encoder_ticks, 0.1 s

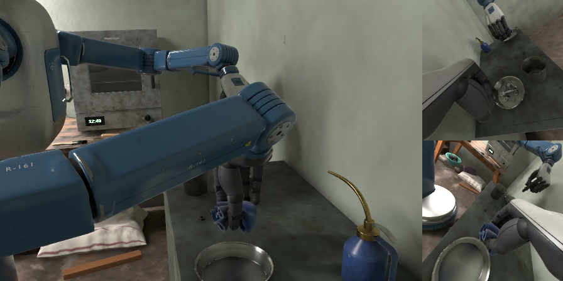R joints 28 69 -28 109 107 -79 -64, 567 -392 98, 1 2 -100, 0 100 2, 25, tips 21 43 176, 30 90 179, 6 89 178, -18 84 173, -39 86 155. L joints 74 40 -76 103 92 -57 -20, 690 26 146, 1 -6 -100, -20 98 -6, 0, tips 30 -62 114, 25 -67 176, 8 -62 105, -14 -57 94, -32 -55 85. Torso joints 446. Camera 406 -1038 471, 18 94 -30, 98 -19 -2
2367,2836,1733,3284,3262,1146,1323,25,21,43,176,30,90,179,6,89,178,-18,84,173,-39,86,155,2889,2503,1184,3223,3091,1394,1817,0,30,-62,114,25,-67,176,8,-62,105,-14,-57,94,-32,-55,85,446

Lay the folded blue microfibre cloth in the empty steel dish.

2324,2886,1757,3257,3304,1145,1260,24,21,44,176,30,89,178,6,88,178,-18,84,173,-39,86,155,2889,2503,1184,3222,3092,1393,1817,0,30,-62,114,24,-68,177,8,-62,105,-14,-57,94,-31,-56,85,446
